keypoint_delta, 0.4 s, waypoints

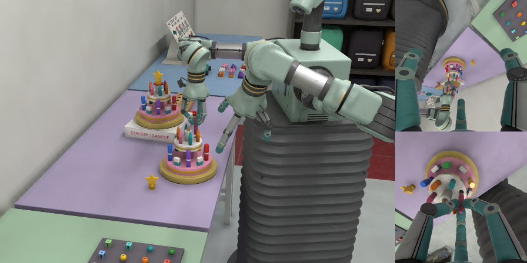R -3 644 1456, 0 100 0, 99 0 15, 7, tips 0 -11 146, 10 6 146, -10 6 146. L 102 489 1045, -20 91 38, -55 22 -81, 142, tips 0 82 147, 71 -41 147, -71 -41 147. Base. Camera 831, 0 43 90, 100 -1 0

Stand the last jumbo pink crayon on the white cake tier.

R500519501506499501492500499t500513493i484491489m516490489 L500500500 B500500500
